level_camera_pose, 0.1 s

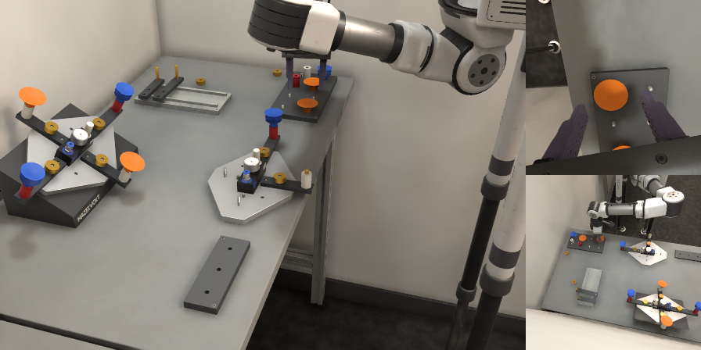R 97 623 1305, 0 100 -1, -99 0 13, 62. Base. Camera 1573, 0 56 83, 100 1 0
R524656576500600499401500513062 B500500500

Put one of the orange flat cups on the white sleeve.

R526661579500600499401500512062
